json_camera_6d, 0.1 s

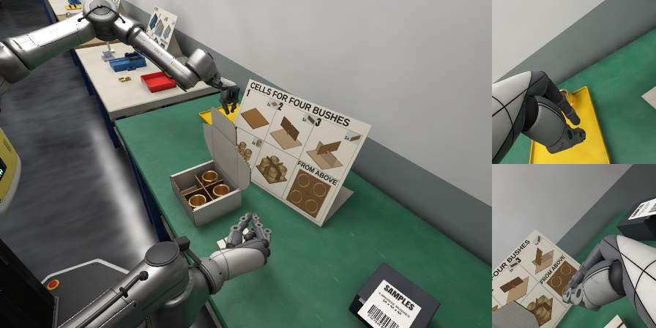R 14 121 610, 12 -48 87, 99 8 -10, 0, tips 17 42 135, 18 55 135, 7 47 80, -11 43 71. L -64 -213 1093, -2 78 63, -73 42 -54, 0, tips 17 -39 134, 17 -63 136, 6 -47 80, -11 -44 71. Base. Camera 624, 0 -78 -63
{"right": {"position": [0.014, 0.121, 0.610], "rotation": [0.024, -0.875, -0.484, 0.992, 0.081, -0.096], "gripper": 0.000, "thumb": [0.017, 0.042, 0.135], "index": [0.018, 0.055, 0.135], "middle": [0.007, 0.047, 0.080], "ring": [-0.011, 0.043, 0.071]}, "left": {"position": [-0.064, -0.213, 1.093], "rotation": [0.687, 0.467, -0.556, -0.726, 0.423, -0.542], "gripper": 0.000, "thumb": [0.017, -0.039, 0.134], "index": [0.017, -0.063, 0.136], "middle": [0.006, -0.047, 0.080], "ring": [-0.011, -0.044, 0.071]}, "base": [0.000, 0.000, 0.000]}

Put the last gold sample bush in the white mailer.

{"right": {"position": [0.014, 0.121, 0.610], "rotation": [0.024, -0.874, -0.485, 0.992, 0.080, -0.096], "gripper": 0.000, "thumb": [0.018, 0.046, 0.134], "index": [0.018, 0.055, 0.135], "middle": [0.007, 0.047, 0.079], "ring": [-0.011, 0.043, 0.071]}, "left": {"position": [-0.032, -0.239, 1.128], "rotation": [0.635, 0.488, -0.599, -0.773, 0.400, -0.493], "gripper": 0.001, "thumb": [0.017, -0.039, 0.134], "index": [0.017, -0.063, 0.136], "middle": [0.006, -0.047, 0.079], "ring": [-0.011, -0.044, 0.071]}, "base": [0.000, 0.000, 0.000]}
